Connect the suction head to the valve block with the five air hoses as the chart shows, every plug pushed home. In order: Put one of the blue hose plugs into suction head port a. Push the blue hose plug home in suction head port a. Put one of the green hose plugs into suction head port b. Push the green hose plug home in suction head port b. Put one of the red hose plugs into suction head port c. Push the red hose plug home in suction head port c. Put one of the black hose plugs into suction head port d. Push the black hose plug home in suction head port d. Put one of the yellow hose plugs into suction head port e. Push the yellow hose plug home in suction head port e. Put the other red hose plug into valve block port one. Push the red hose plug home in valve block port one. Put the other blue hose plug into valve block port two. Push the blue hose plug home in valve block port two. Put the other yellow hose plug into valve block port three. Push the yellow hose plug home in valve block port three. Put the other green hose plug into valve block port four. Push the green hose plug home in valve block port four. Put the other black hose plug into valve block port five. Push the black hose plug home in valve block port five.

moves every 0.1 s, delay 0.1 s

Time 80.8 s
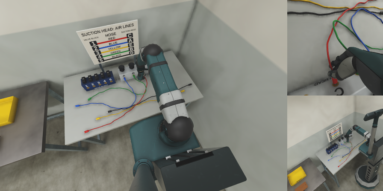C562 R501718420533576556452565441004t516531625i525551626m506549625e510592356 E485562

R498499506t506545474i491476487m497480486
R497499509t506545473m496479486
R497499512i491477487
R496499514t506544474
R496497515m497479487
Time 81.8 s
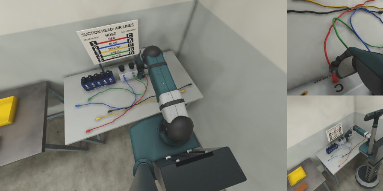C562 R500718423533576555452564440000t517541622i524548625m507549624e510595357 E485562

R497496513m496478486
R496499512
R497499508
R499498505
R499497504
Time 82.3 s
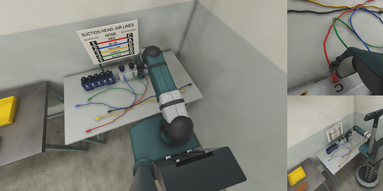C562 R500718423533576556452564440000t518541622i524548625m507549625e510594357 E485562

hold
hold
R500498505t504538476
R500498504t503531483i494485492m497485490
Rt499508496i499501498m499502497
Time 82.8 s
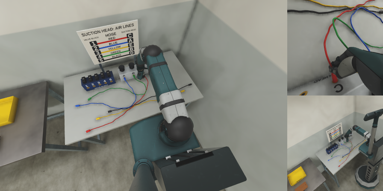C562 R500718423533576556452565441000t518541622i524548625m507549625e510593356 E485562

R500498503t498485502i500519501m501517500
R500498501t497479503i501523502m501519501
R499497498t495477502i500522499m500521501
R498492487501503501500t498488501i499510499m499510501
R498487478502507502500t499497500i499502499m499503500
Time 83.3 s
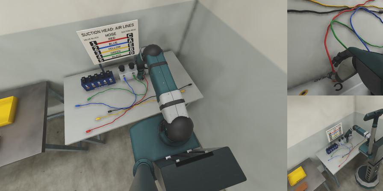C562 R500717422533576557452565441035t515522624i525572625m507571625e511593356 E485562

R499483474503512503500t500502500
R500482476503516503500
R501485479503519504500m500499500
R502488482503519504500i500499500
R503490484503519505500
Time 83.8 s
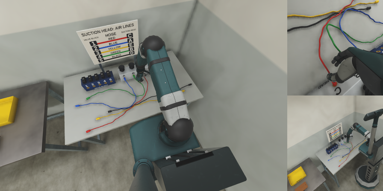C562 R501709410542575551435564460035t515522624i524572625m507571625e510579351 E485562

R504490485503519505500
R503490485503519505500
R502491485503518506500
R500492485504518506500
R499493485504518507500
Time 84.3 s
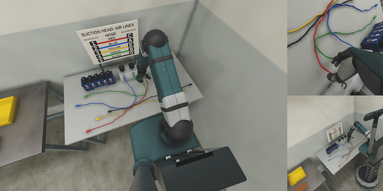C562 R502704402550577540420559488034t515522624i524571625m507571625e511570347 E485562

R498494485504518508500
R497495485504517508500
R495495486504517509500
R495496486504517509500
R495496485504517510500
